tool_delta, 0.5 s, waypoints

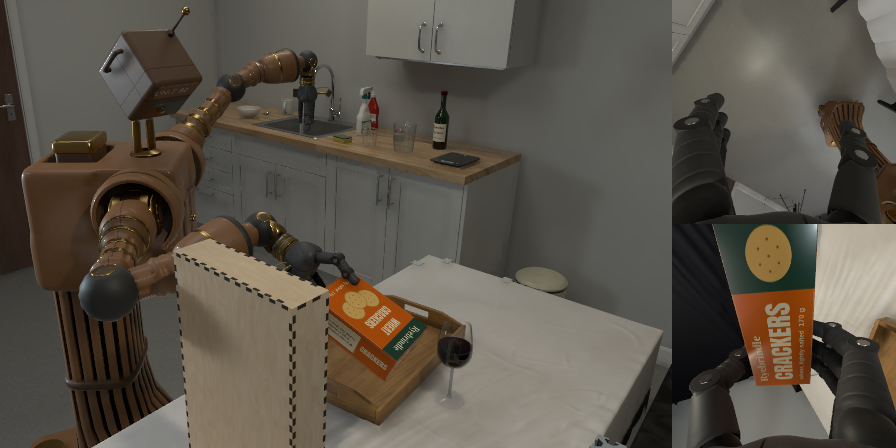R 33 546 1033, 78 38 -50, -32 93 20, 53, tips 0 -38 145, 23 32 147, 0 32 147, -23 32 146. L -101 438 2217, 0 100 0, 9 0 -100, 126, tips 0 76 145, 23 -74 147, 0 -74 147, -23 -74 147. Camera 1618, 1 36 93, 100 -3 0

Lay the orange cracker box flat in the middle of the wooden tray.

R392635479483442472485t500513497i500492499m500492499r500492499 L500500500
